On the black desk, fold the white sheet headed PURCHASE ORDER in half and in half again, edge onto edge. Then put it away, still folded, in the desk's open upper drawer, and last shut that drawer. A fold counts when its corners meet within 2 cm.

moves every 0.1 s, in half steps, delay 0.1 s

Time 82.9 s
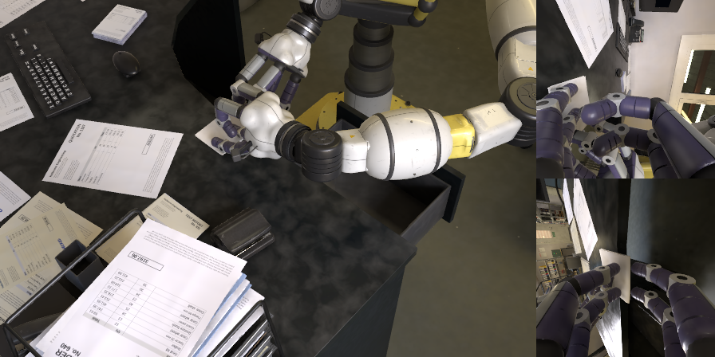C551 R472798544443558442541581542020t529478735i529523735m471523735r471478735e447658608 L455768527429518569487402512048t529460651i529387736m471387736r471466656e627762502

R501498501t500505500i500495500m500495500r500506500
R500496500t500505500i500495500m500495500r500506500
Rt500505500i500495500m500495500r500506500
R500498500t500505500i500494500m500495500r500506500
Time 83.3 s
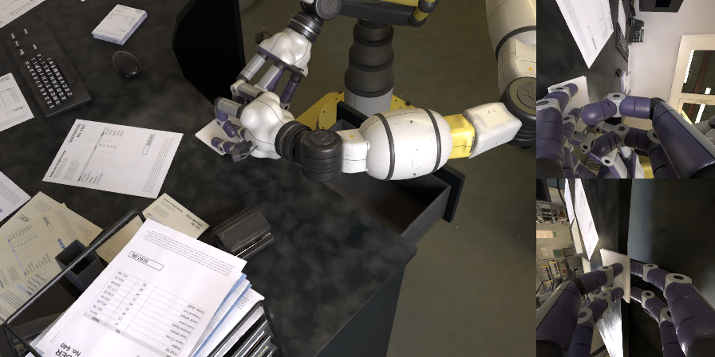C551 R472797544443557441540582541006t529485735i529517735m471517735r471486735e448657608 L455768527429518569487402512048t529460651i529387736m471387736r471466656e627762502

R501498501t500505500i500494500m500494500r500507499
Rt500506500i500494500m500494500r500508499 L500500503
Rt500507499i500493499m500493499 L500482503
R500500500t500504499i500496499m500496499r500505498 L503456497
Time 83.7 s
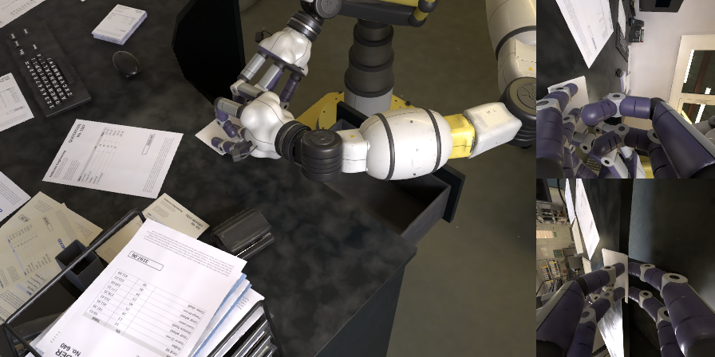C551 R472797544443557441540582541000t529488736i529514736m471514736r471488737e448657608 L455768527429518569487402512049t529460651i529386736m471386735r471466656e627761502

Rt500509496i500488495m500489495r500512494 L517428483
Rt500513494i500482492m500483492r500519491 L536412466e521446493
Rt500516493i500478491m500479491r500523490 L559412443e535446493
L573426428e542458494
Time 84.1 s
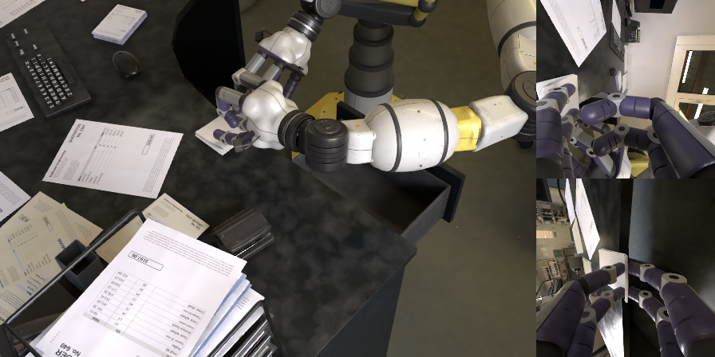C551 R472797544443557441540582541000t529489736i529514736m471514736r471488736e448657608 L458756524429517569487402512052t529460651i529383735m471383734r471466656e629755501

L584442417e544472495
R500498500 L588458413e542480497
R500482497 L591468410500502500500
R499464496 L592472411499500499500
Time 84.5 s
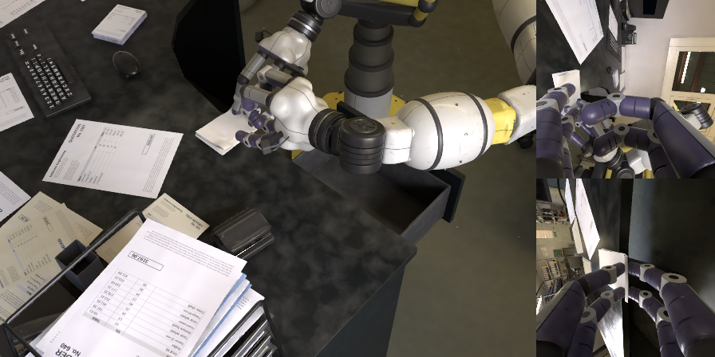C551 R472797544443557441540582541000t529489736i529513736m471514736r471489737e447657609 L474743508429518568487402512052t529460651i529383735m471383734r471466656e639748500

R499442496503498500500e478466548 L585476424494492492500
R501430496504494499500e467460565 L580480435490484485500
R511420494504486496500e443460581 L573482448486476478500
R517420491508478491500 L566490455484474476500
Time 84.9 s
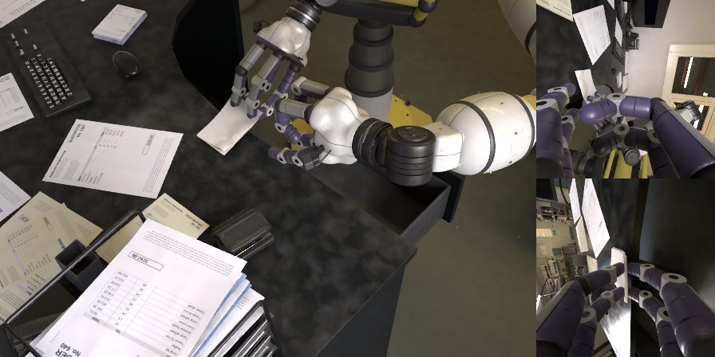C551 R472786543444558441539581543000t529489736i529513736m471514736r471489737e443651618 L492738491426524563481403514052t529460651i529383735m471383734r471466656e652742500

R518430490511476491500e398500576 L560494458483474475500
R520438491511476491500e392522556 L562494457483472475500
R517454491507478493500e411526539 L563492455484472473500
R513464493504484496500e440514533 L566494455484472473500
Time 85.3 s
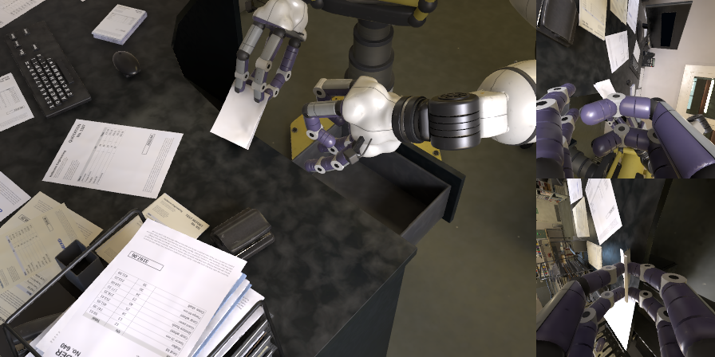C551 R477771541459567438535575556000t529489736i529513736m471514736r471489737e420651635 L506737480421545542459411519052t529460651i529383735m471383734r471466656e673725505

R507480496503490497500e473506522 L573500454486474472500
Re490502510 L584504451487476470500
L590504454490478468500
L594506455493480468500e531436531
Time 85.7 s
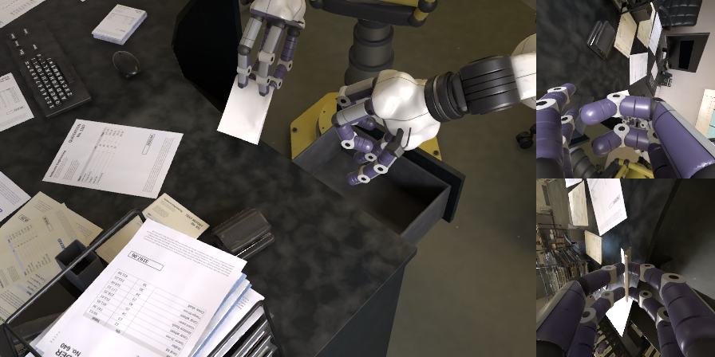C551 R479767540464569437533573560000t529489736i529513736m471514736r471489737e416651638 L522738470425562523440422517052t529460651i529383735m471383734r471466656e684713511

L596510454494482466500
L600512452494482466500
L600514452494482466500
L600514452494480466500e513456524
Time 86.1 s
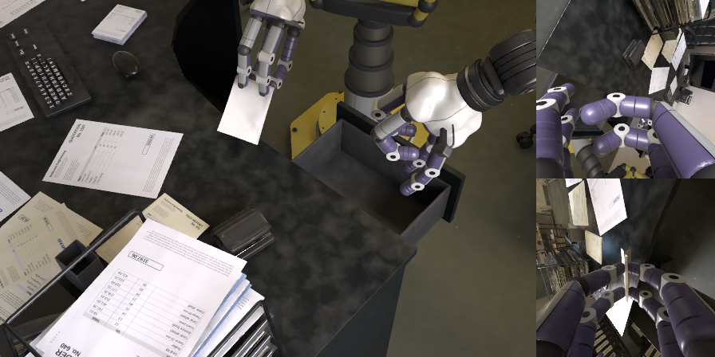C551 R479767540464568436533573560000t529489736i529513736m471514736r471489737e416652638 L543741460437577511424436510052t529460651i529383735m471383734r471466656e690704517

L593514454494482469500e507458521
L580512461494486472500e502466516
L566512467495488476500e500476511
L551510474497490480500e496480507
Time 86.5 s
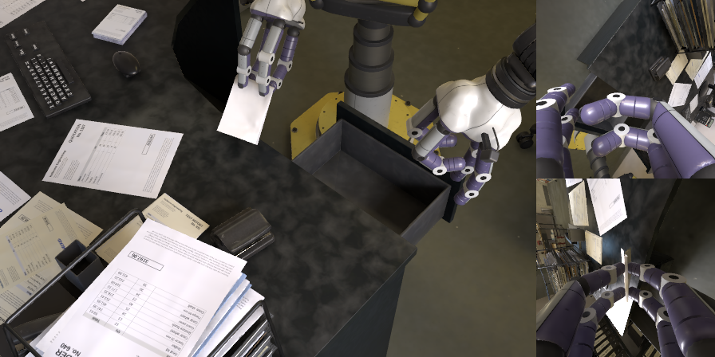C551 R479767540464568436533573560000t529489736i529513736m471514736r471489737e416651638 L562744450452588502412452502052t529460651i529383735m471383734r471466656e693698520

L528506486
hold
hold
hold
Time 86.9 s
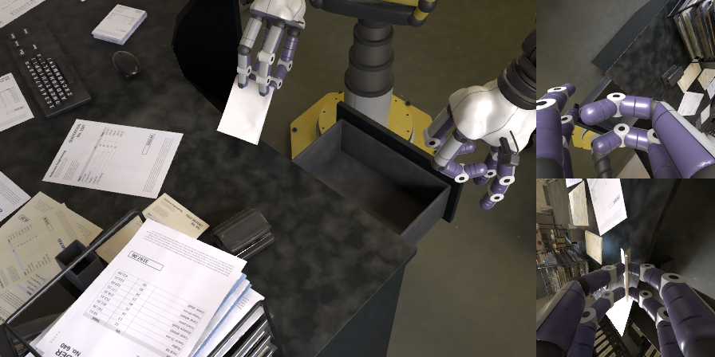C551 R479767540464568436533573560000t529489736i529513736m471514736r471489737e416651638 L568745447457590500410457499052t529460651i529383735m471383734r471466656e692697520

hold
hold
R521500490503490500500
R542500477507478499500
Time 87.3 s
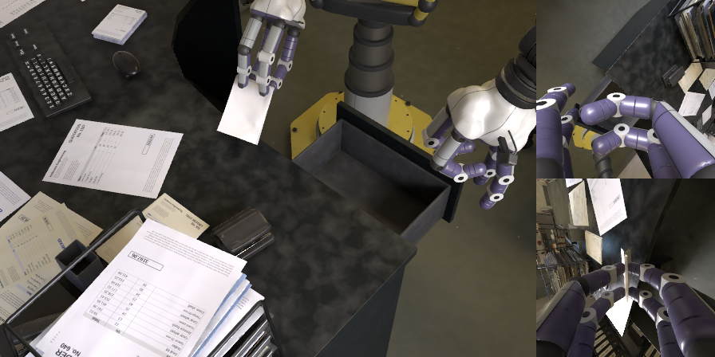C551 R479767540464568436533573560000t529489736i529513736m471514736r471489737e416651638 L567745447457590499410457499052t529460651i529383735m471383734r471466656e692697520

R563498464511466497500e479522490
R576498457513458496500e473528488
R583498452513452496500e471532481
R583496452513452496500e471536475 L500500500
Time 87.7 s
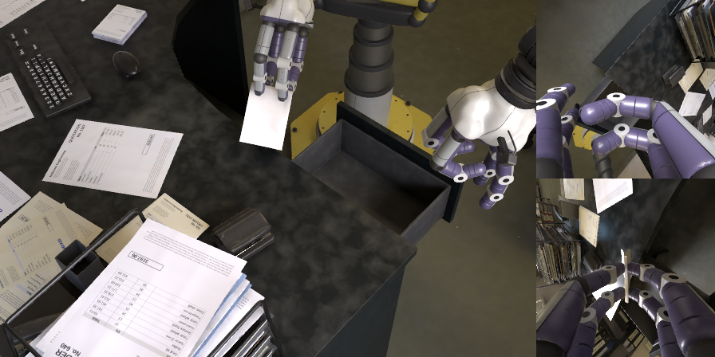C551 R491767534478573436520568570000t529489736i529513736m471514736r471489737e414655635 L567745447458591499409457499052t529460651i529383735m471383734r471466656e692697520

R583498452514452494500e471542469
R583502452511452494500e476546462
R586512452508450494500e482550452
R587520457507452496500e488552446 L500500500500500500500
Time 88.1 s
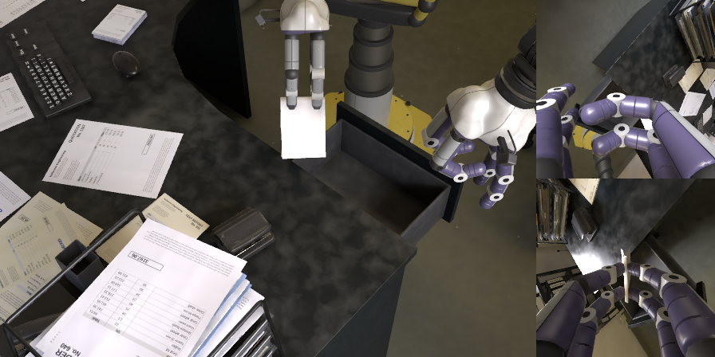C551 R511768523501581441493559580000t529489736i529513736m471514736r471489737e412664625 L567745447458591499409458499052t529460651i529383735m471383734r471466656e692697520

R590534459504452496500e496558438
R593546462504450496500e502564432
R592550466501452496500e506566431
R592552466500452497500e510570429
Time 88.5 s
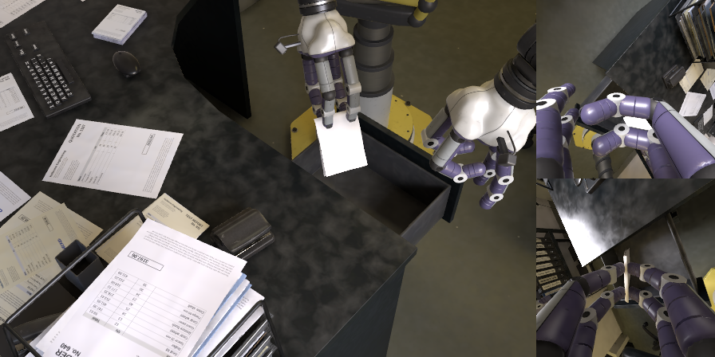C551 R531775516520584450466554577000t529489736i529513736m471514736r471489737e414675610 L567746447458591499409458499052t529460651i529383735m471383734r471466656e692697520

R586562466499456496500e513576429
R579574468497462494500e513580432
R559590471496472493500e509576442
R542604477493480493500
